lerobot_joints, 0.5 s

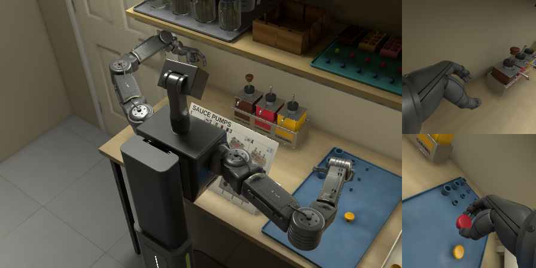R joints 92 112 -97 124 82 -49 7, 370 -450 135, 0 0 -100, 99 12 0, 27, tips 13 19 104, 20 58 106, 5 57 105, -9 35 47, -18 35 43. L joints 101 65 -100 66 140 -63 -11, 580 357 244, -16 -62 -77, -97 25 0, 49, tips 13 -8 104, 20 -70 106, 5 -70 106, -8 -34 55, -18 -33 50. Torso joints 730. Base. Camera -767 -805 1391, 56 50 -66, 62 -78 -6
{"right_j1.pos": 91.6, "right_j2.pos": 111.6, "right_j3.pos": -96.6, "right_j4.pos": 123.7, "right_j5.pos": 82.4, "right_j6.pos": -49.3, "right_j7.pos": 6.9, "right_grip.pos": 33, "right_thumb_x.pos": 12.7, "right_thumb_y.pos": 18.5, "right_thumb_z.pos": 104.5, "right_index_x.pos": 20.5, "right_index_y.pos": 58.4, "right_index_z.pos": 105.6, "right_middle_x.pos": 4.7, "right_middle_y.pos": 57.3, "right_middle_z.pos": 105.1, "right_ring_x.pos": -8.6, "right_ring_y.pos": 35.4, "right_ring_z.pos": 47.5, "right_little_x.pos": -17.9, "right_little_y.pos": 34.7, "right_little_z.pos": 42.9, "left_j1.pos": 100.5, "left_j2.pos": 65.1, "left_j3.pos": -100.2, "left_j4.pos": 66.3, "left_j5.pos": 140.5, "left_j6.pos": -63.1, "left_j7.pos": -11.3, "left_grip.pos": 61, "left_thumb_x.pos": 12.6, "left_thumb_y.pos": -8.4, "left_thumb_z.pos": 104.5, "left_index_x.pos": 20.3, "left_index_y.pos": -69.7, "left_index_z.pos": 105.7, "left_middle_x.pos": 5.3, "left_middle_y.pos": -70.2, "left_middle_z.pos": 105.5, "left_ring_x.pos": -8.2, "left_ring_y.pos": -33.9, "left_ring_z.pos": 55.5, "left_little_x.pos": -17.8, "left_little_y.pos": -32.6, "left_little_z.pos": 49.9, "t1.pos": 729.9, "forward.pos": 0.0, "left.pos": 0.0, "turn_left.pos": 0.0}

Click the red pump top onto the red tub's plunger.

{"right_j1.pos": 92.7, "right_j2.pos": 94.3, "right_j3.pos": -89.7, "right_j4.pos": 123.3, "right_j5.pos": 81.3, "right_j6.pos": -56.7, "right_j7.pos": 16.6, "right_grip.pos": 15, "right_thumb_x.pos": 14.6, "right_thumb_y.pos": 36.5, "right_thumb_z.pos": 100.1, "right_index_x.pos": 19.0, "right_index_y.pos": 49.3, "right_index_z.pos": 103.3, "right_middle_x.pos": 4.6, "right_middle_y.pos": 50.1, "right_middle_z.pos": 102.4, "right_ring_x.pos": -8.8, "right_ring_y.pos": 35.3, "right_ring_z.pos": 47.5, "right_little_x.pos": -17.6, "right_little_y.pos": 34.7, "right_little_z.pos": 42.8, "left_j1.pos": 100.5, "left_j2.pos": 65.1, "left_j3.pos": -100.2, "left_j4.pos": 66.4, "left_j5.pos": 140.5, "left_j6.pos": -63.2, "left_j7.pos": -11.3, "left_grip.pos": 61, "left_thumb_x.pos": 12.9, "left_thumb_y.pos": -7.7, "left_thumb_z.pos": 104.5, "left_index_x.pos": 20.3, "left_index_y.pos": -69.5, "left_index_z.pos": 105.7, "left_middle_x.pos": 5.2, "left_middle_y.pos": -70.3, "left_middle_z.pos": 105.5, "left_ring_x.pos": -8.2, "left_ring_y.pos": -34.0, "left_ring_z.pos": 55.5, "left_little_x.pos": -17.5, "left_little_y.pos": -32.5, "left_little_z.pos": 49.8, "t1.pos": 729.9, "forward.pos": -0.1, "left.pos": 0.0, "turn_left.pos": 0.0}
